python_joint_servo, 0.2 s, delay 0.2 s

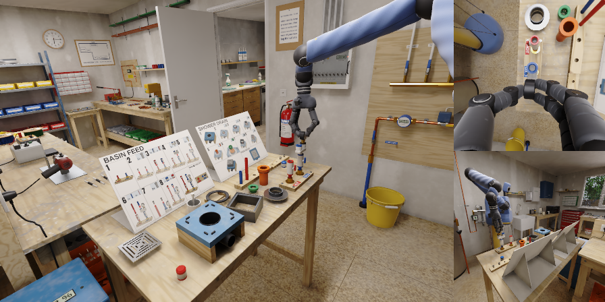R joints 33 135 -66 96 -66 44 116, 156 -937 222, 4 17 -98, 64 -76 -11, 14, tips 0 -18 175, 15 18 177, -15 19 178. Torso joints 637. Base. Camera 640 89 560, -10 -93 -35, -99 14 -7
arm.servo_j([0.584, 2.363, -1.159, 1.670, -1.145, 0.764, 2.022])
arm.gripper.move(0.014)
arm.move_thumb(0.000, -0.018, 0.175)
arm.move_index(0.015, 0.018, 0.177)
arm.move_middle(-0.015, 0.019, 0.178)
torso.move(0.637)
base.move(0.000, 0.000, 0.000)

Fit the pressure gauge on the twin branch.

arm.servo_j([0.583, 2.363, -1.156, 1.676, -1.147, 0.762, 2.026])
arm.gripper.move(0.002)
arm.move_thumb(0.000, -0.019, 0.175)
arm.move_index(0.015, 0.019, 0.177)
arm.move_middle(-0.015, 0.020, 0.178)
